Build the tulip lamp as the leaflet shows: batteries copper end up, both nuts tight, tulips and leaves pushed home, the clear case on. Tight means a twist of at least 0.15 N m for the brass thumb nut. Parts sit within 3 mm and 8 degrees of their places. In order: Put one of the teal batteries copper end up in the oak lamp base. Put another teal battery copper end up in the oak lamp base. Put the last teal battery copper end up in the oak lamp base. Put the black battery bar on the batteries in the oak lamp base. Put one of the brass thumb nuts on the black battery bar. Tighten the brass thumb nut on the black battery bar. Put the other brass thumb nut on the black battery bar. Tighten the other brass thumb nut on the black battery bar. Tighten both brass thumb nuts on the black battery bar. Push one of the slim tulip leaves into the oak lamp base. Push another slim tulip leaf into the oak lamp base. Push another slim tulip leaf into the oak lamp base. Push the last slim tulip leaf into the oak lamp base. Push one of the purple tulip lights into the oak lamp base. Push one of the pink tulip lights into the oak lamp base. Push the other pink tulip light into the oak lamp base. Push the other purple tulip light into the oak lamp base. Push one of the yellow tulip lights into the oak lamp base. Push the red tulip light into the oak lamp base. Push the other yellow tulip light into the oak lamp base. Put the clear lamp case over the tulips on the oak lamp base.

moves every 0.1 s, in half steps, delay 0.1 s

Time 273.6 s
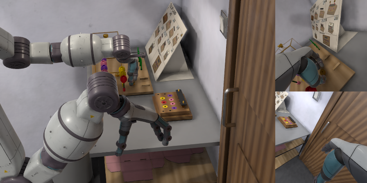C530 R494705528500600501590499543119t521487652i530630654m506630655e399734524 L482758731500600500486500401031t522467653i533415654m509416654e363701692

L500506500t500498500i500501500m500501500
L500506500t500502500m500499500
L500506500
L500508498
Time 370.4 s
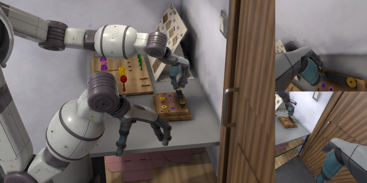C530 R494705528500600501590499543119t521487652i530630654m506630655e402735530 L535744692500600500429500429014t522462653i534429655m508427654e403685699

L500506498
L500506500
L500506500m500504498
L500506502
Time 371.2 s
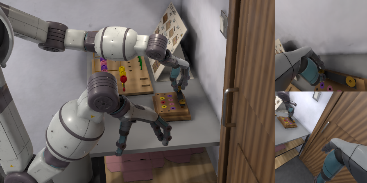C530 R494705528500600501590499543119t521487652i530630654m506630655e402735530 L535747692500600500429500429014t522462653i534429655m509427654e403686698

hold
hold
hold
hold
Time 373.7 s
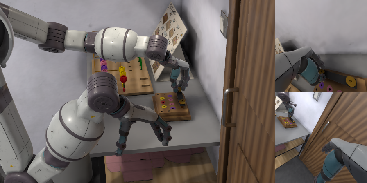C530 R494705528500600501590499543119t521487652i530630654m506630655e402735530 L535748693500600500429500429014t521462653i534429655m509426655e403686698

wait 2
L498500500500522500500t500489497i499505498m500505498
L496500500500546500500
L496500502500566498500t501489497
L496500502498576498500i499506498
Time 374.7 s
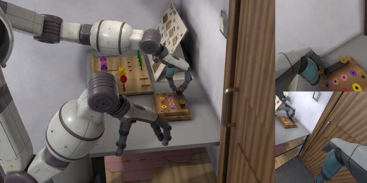C530 R494705528500600501590499543119t521487652i530630654m506630655e402735530 L535748693500600501400500498013t521461653i534428655m509425654e397676710

L501500506498562500500
L503500506498562500500
L503500506498562500500t500489497m499506498
L505500507500566500500
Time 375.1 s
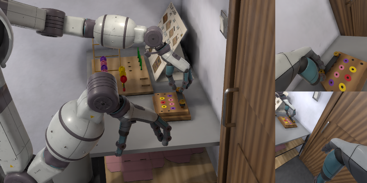C530 R493705527500600501590499543119t521487652i530630654m506630655e402735530 L535748693500600500409500542014t522461653i534428655m509426654e403674708

L505500507500570502500t499490497i499506498m500505498
L506502505500568502500m500504498
L506502501500560502500t498491497
L506500499502554502500
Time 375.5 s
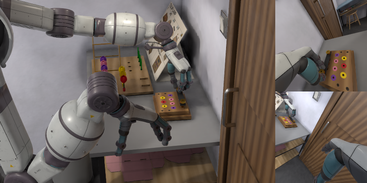C530 R494705528501600500590499543119t521487652i530630654m506630655e402735530 L535748693501600500439501579013t523461653i534428655m509427654e417670697

L504500496502546502500t498489497
L502500496500526502500t498487497i498507498m500505498
L502500496t499486496m500506498
hold
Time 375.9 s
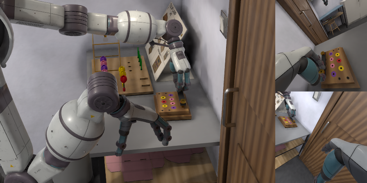C530 R494705528500600500590499543119t521487652i530630654m506630655e402735530 L536748693501600499461501592013t521461653i534429655m509427654e428664687

Lt499487496m500505498
Lt500492498i499504499m500503499
L500500496500496500500t500499500i500501500m500501500
L500498498500492500500t500501500i500499500m500499500
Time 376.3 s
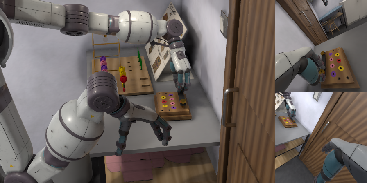C530 R494705528500600501590499543119t521487652i530630654m506630655e402735530 L536748693500600499461500592014t521462653i534429655m509427654e428664688

L500496500500486500500
L500496500500472500500i500498500m500499500
L496496502500450500500t500500499i500498500m500498500e419532575
L494496503500432500500t501503500i500495500m500496500
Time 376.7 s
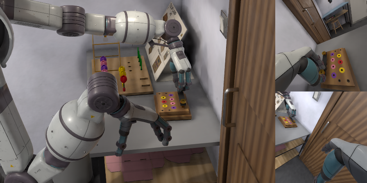C530 R494705527500600501590499543119t521487652i530630654m506630655e402735530 L536747693499600500447499585018t521464653i534427655m509425655e418669697

L492498501498428498500t501504500i500495500m500496500
L494500497498428496500t500502500i500496499m500497499
L496500496498432496500i500499500e436520540
L496500498498434498500t500498500
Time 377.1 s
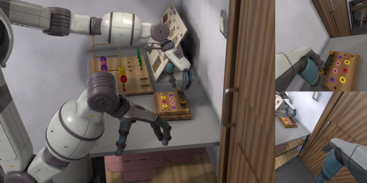C530 R493705528500600501590499543119t521487652i530630654m506630655e403735530 L535747693499600501412499547026t522467653i534422655m509419655e402673709

L496500498498436498500t500498500i500501500
L496500498500436498500m500502499
L496502498500436498500
L496502500500434500500m500503499
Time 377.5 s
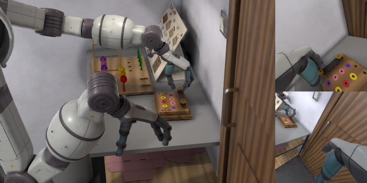C530 R494705528500600501590499543119t521487652i530630654m506630655e403735530 L535747693500600499400500503025t522465653i534423655m509418655e397676711

L496502500500428500500m499504499
L496504498502420500500m499506499
L496504496502412502500e531532451
L498506496502400502500m500507499
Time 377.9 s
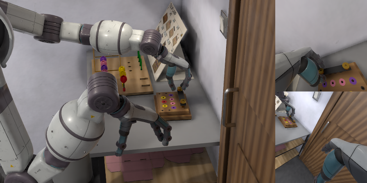C530 R494705528500600501590499543119t521487652i530630654m506630655e402735530 L534747692501600498413500451026t522465653i534421655m508417655e399683704

L500508496502388502500i499502500e574522412
L500512496504380504500i499503500m500506498e592512394
L500512498503380506500e603496381
L498512500501390506500i499504499e601482383
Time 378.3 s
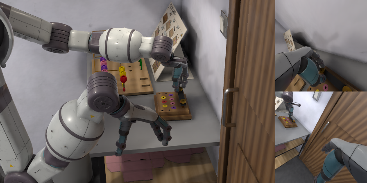C530 R493705528500600500590499543119t521487652i530630654m506630655e402735530 L535747692502600498475499403023t522465653i535420655m508423654e416685685

L498508502502404504500i498505499m500501500e592466396
L498502500504440504500i498506499m500498501
L498500498504476504500i499505499m500496501
hold
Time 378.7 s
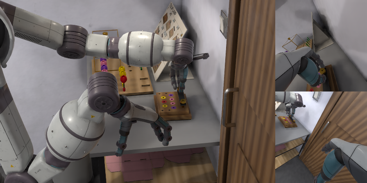C530 R494705528500600500590499543119t521487652i530630654m506630655e402735530 L535748693501600499530499405022t522465653i533422655m508424653e428681671

Li500505498
L498500498
hold
hold
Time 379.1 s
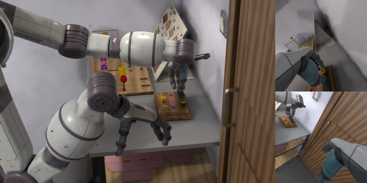C530 R494705528500600500590499543119t521487652i530630654m506630655e402735530 L535748693501600500531500405023t522465653i534423655m508421654e428680671

hold
hold
L504500500500504500500t500497500i500501499m501502500
L510500505500506500500t500495500i500501500m501504501
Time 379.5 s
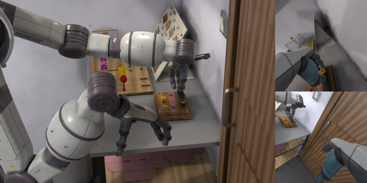C530 R494705528500600501590499543119t521487652i530630654m506630655e403735530 L535748693500600500530500405023t522465653i534423655m508421654e428680671

L508500505500508502500i499500500
L502500502500510502500t499500500i500499500m500501500
L498502500500526500500t501489497i499506498m499504497
L498502498500548500500t502477492i498512496m499509495
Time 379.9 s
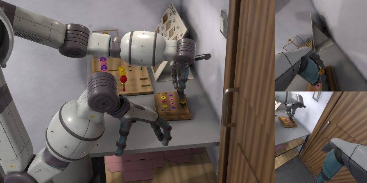C530 R494705527500600501591499543119t521487652i530630654m506630655e402735530 L536748693500600500523500403019t521463653i534422654m509424655e427681673

L496500496500576500500t504468488i498516495m499513494
L494500495498598500500e408522604
L494500497498610498500i497518494m499513494
L494500499498612498500
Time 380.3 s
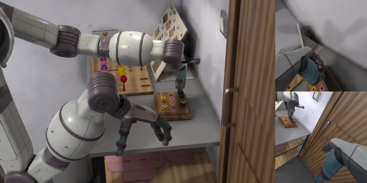C530 R494705528500600501590499543119t521487652i530630654m506630655e403735530 L536748693499600501466500406012t523457652i535423654m509425653e410685691

L496500500498612500500t501475490e421482591
L496500500496608500500t500477491i497517494m500512495e442460585
L498500500496596498500t500478492
L500500500496582498500t500479492m500511495e478462546
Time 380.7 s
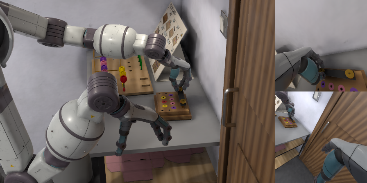C530 R494705528500600501590499543119t521487652i530630654m506630655e403735530 L535748693499600502409500458012t523456652i534423655m508426653e399679707

L500500500496572500500t500480493i497516495m500511496
L502498500496568500500t500480493i497514495m500510496
L502498500496564500500
L502498500498562500500t500481493i498513495m500509496
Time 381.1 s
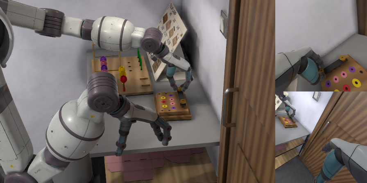C530 R494705528500600501590499543119t521487652i530630654m506630655e403735530 L535748694500600501400500509012t523458652i534425654m508426653e399673711

L502498502498562500500i498512496m500508497
L502498502498564500500t499481494
L502498500500566500500
L502500500500570500500t499482494m500507497
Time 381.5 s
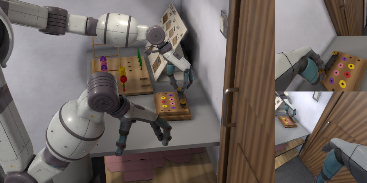C530 R494705528500600500590499543119t521487652i530630654m506630655e403735530 L536748694500600500415500552012t522458652i534425654m508426654e406672706

L504500500500570502500
L504500498502564502500
L504500496502556502500t499483494i498511496m500506497
L504498496502544502500i498510496
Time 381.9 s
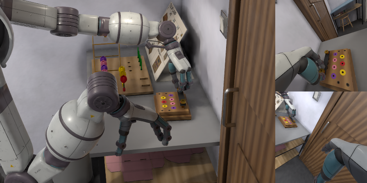C530 R494705528501600500590499543119t521487652i530630654m506630655e403735530 L536748694501600499448501585012t522459653i534425654m508426654e423667693

L502498496502524502500
hold
Lt499481493i497510496m500507497
Lt500480493i497511497
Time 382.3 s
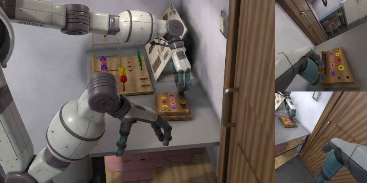C530 R494705528500600500590499543119t521487652i530630654m506630655e403735530 L536748693501600499462501592013t521459653i534426654m508426653e429663687

L498498500502498502500t500489496i499506498m500504498
L498498500500496502500t500499500i501501500m500501500
L498496500500490500500t500501500i501500500m500500499
L498494500500484500500i500499500m500499500
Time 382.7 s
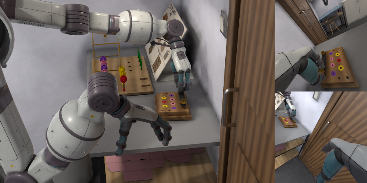C530 R494705528500600501590499543119t521487652i530630654m506630655e403735530 L536748693500600499460501592015t521460653i535425654m508425654e427664689

L498494502500470500500t501500500e447520553
L498496504500450500500t501500500i500499500m500499500
L493500505500434500500t501502500i500497500m500498500
L494502503498430498500t500502500i500498499
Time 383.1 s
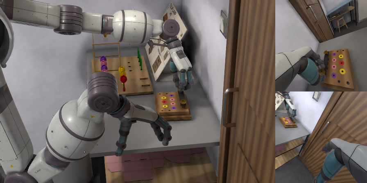C530 R494705527500600501590499543119t521487652i530630654m506630655e402735530 L536747693499600501436499577017t522461653i535423654m508423654e414669701

L496500502498430496500i499498499m500499499
L496500498498434498500
L498498498498436498500
L498500498500438498500m500501500
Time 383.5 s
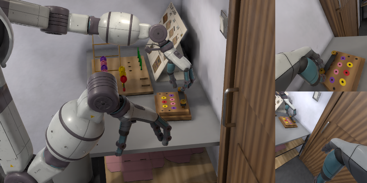C530 R493705528500600501590499543119t521487652i530630654m506630655e403735530 L536747694499600500407499538021t522463653i534421653m508422653e402671711

L496502498500438498500
L496502498500438498500i501501501
L496502500500436500500i501501500
L498502500502430500500
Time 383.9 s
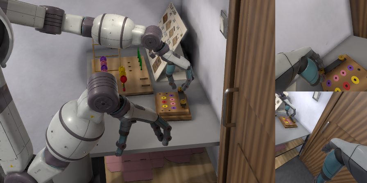C530 R494705528500600501590499543119t521487652i530630654m506630655e402735530 L535747693500600499400500493021t522463653i534421654m508421654e398674712

L500502498502422500500
L500502498502416500500m500501500
L502504498502404502500i499501500
L502506498504390502500e570526416
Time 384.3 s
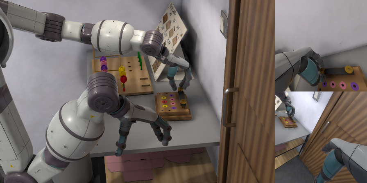C530 R493705528500600501590499543119t521487652i530630654m506630655e402735530 L535747693501600498420499440021t522463653i535421653m508422654e402681703

L504508500504380502500
L504510502504378504500
L504510504504386504500i500499501e605482379
L504502504504400504500e600460389
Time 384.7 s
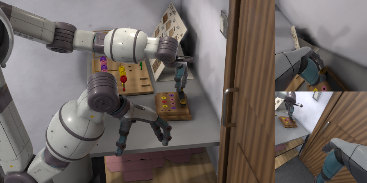C530 R494705528500600500590500543119t521487652i530630654m506630655e402735530 L536748693501600497491498400020t521463653i534422653m508423654e421683681

L501496506504432504500
Li500501500
L496502502t501498499
hold
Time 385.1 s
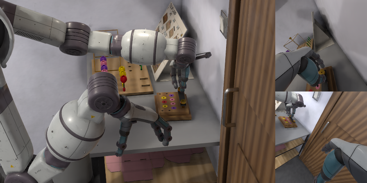C530 R494705527500600501590499543119t521487652i530630654m506630655e402735530 L536748693501600499530499405022t521465653i534422654m508423654e430678671

Lt500499500i499499501m501499501
L500502498t499500500i499502500m501502501
L503500494500504500500i499504500m501503500
L503500494500506500500t500499500i500501500m501500500
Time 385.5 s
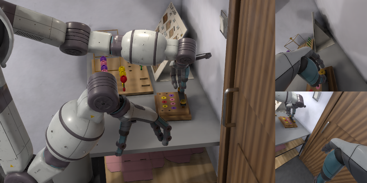C530 R494705528500600501590499543119t521487652i530630654m506630655e402735530 L536748693500600500530500405022t521465653i533423655m509423654e430678671

L500500498500508500500t501490498i500504499m500503498
L500500498500522500500t502478494i499509497m499508497
L500502496500542500500t503470490i498514495m499513495
L498500496500568500500i498514495m499511495
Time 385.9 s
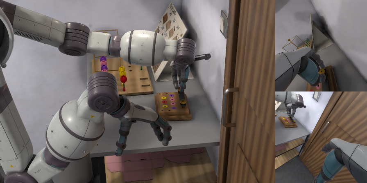C530 R494705528500600501590499543119t521487652i530630654m506630655e402735530 L536748692500600500518500402013t522459652i534425654m509426653e425681676

L494500497500594500500t502473489i497515494m499512494e414522603
L494500497500608498500t502478492i497514495m499511495
L492500499498612498500t502477491i497515495e408496608
L494500499498612500500e417482597
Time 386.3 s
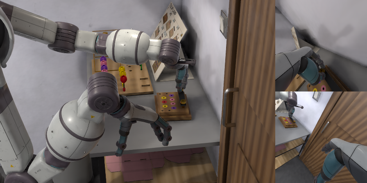C530 R494705528500600501590499543119t521487652i530630654m506630655e403735530 L536748692499600501453501412011t523457652i534424654m508426653e408683696

L494500499498610500500t501479492e434468584
L496500502496600498500t500481493m500511495e454458570
L498500502496586498500t500482494i497515495
L500500502496576500500t500483494i497514495m500510495
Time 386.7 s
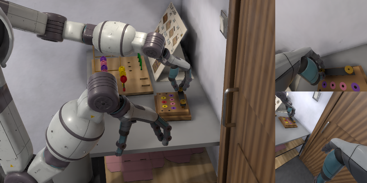C530 R494705528500600501590499543119t521487652i530630654m506630655e402735530 L536748693499600502405500468011t523456651i534424655m508426653e399675710

L500500500496568500500t500483494
L500500502496562500500t500483494i498513495
L500500502496560500500
L500500502498560500500
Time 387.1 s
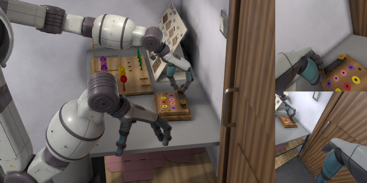C530 R494705528500600501590499543119t521487652i530630654m506630655e402735530 L536748693500600501401499516012t522457652i534424654m508426653e400671712

L500500502498558500500t501481493
L500500502498560500500
L500500502500566500500
L502500502500570500500t501480493i497514495m500511495
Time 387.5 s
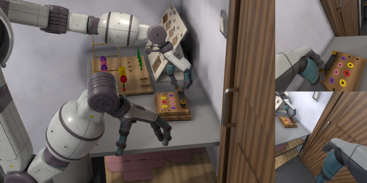C530 R494705528500600500590499543119t521487652i530630654m506630655e402735530 L536748693500600500418500557012t522457652i534424654m508426653e408671706

L502500500500566502500
L502502498500560502500
L502500498502554502500
L502500496502534502500
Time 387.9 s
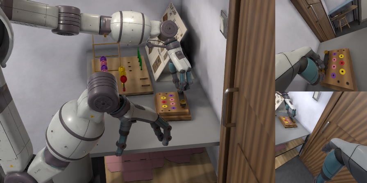C530 R494705528500600500590499543119t521487652i530630654m506630655e402735530 L536748693501600499452501588012t521457652i534425654m508426653e425665691

L500500498502514502500
L500500498
hold
Lt501484494i498510496m500508496
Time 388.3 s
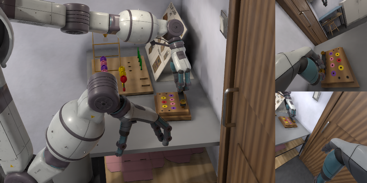C530 R494705528500600500590499543119t521487652i530630654m506630655e402735530 L536748693500600500462500592012t521458652i534425654m508426653e429662686

L500500498500496500500t500494498i499504499m500503499
L500498498500492500500t500501500i500499500m500499500
L500496500500488500500
L500496500500480500500i500499500m500499500e460514545
